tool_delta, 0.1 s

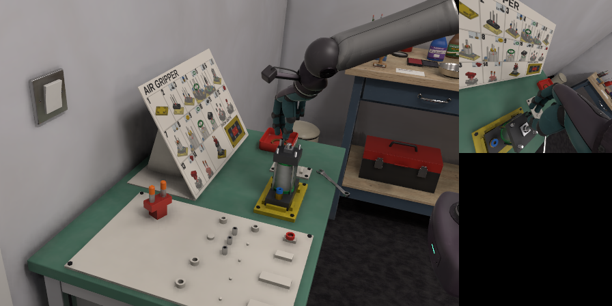R 155 420 945, 1 100 -1, -26 1 96, 13, tips 15 33 124, 24 61 125, 7 61 125, -10 40 66, -21 39 59. Base. Camera 588, 3 46 89, 100 -6 0

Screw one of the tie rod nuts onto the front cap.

R499500500499500447499t500500500i500500500m500500500r500500500l500500500
